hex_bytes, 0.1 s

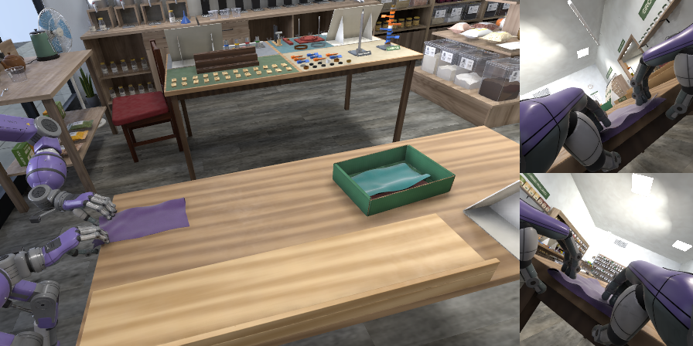R -525 664 648, 54 70 46, 60 -71 37, 41, tips 15 19 124, 21 75 125, 4 74 125, -13 75 122. L -548 665 750, 69 70 -18, -70 71 8, 41, tips 15 -19 125, 21 -75 125, 4 -75 125, -13 -75 122. Base. Camera 658, -4 57 82, 100 7 0

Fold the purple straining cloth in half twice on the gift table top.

8048298247A68067F390380080080080080080080181680080080F8007FC7D98238587FA7FB9058008008008007F38008008008008007F1800800800800
